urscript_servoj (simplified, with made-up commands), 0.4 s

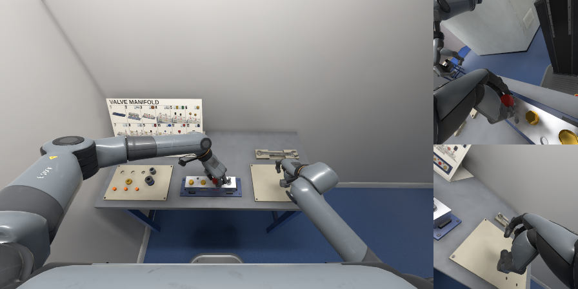R joints -19 39 -18 129 10 -63 34, 433 -269 148, -1 0 -100, 100 1 -1, 16, tips 17 24 107, 26 69 109, 6 44 75, -13 40 66. L joints 59 38 -83 89 106 -55 -77, 448 9 85, 1 -1 -100, 57 82 0, 26, tips 18 -26 123, 25 -68 124, 6 -69 124, -14 -43 57. Torso joints 868. Base. Head 0 52. Camera 124 2 753, 62 0 -78, 0 -100 0
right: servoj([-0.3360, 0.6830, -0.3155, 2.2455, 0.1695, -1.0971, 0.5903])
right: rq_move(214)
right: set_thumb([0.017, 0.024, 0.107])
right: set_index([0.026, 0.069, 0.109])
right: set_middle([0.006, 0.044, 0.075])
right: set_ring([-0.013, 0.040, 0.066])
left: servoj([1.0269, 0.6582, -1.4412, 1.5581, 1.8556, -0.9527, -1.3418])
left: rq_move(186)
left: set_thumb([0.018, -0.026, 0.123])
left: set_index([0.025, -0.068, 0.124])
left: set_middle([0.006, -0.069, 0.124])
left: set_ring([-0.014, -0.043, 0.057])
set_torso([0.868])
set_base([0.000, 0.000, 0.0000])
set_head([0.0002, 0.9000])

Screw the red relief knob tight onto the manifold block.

right: servoj([-0.3358, 0.6839, -0.3140, 2.2466, 0.1721, -1.0985, 0.5898])
right: rq_move(212)
right: set_thumb([0.017, 0.024, 0.108])
right: set_middle([0.006, 0.044, 0.074])
left: servoj([1.1396, 0.3381, -1.4751, 1.2013, 1.8540, -1.5014, -2.0934])
left: rq_move(225)
left: set_thumb([0.016, -0.036, 0.121])
left: set_index([0.025, -0.063, 0.123])
left: set_middle([0.006, -0.064, 0.123])
set_base([0.000, 0.000, 0.0004])
set_head([0.0018, 0.8995])
